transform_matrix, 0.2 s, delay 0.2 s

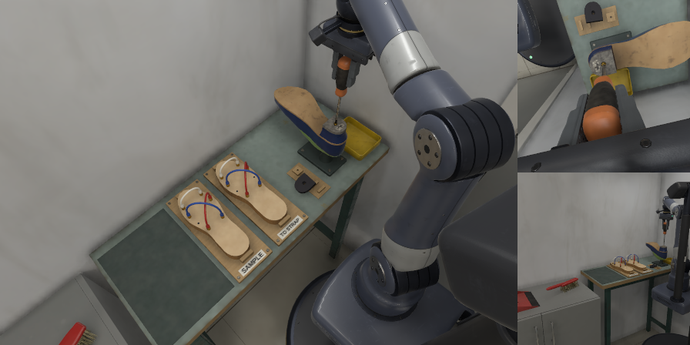R 388 -180 329, 0 2 -100, 100 2 0, 29. Base. Camera 56 363 884, 43 -35 -83, -70 -71 -7
matrix: -0.024 1.000 0.001 0.388 1.000 0.024 0.017 -0.180 0.017 0.001 -1.000 0.329; gripper: 0.029
base: 0.000 0.000 0.000

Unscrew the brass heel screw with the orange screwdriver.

matrix: -0.024 1.000 0.000 0.389 1.000 0.024 0.014 -0.180 0.014 0.000 -1.000 0.332; gripper: 0.000
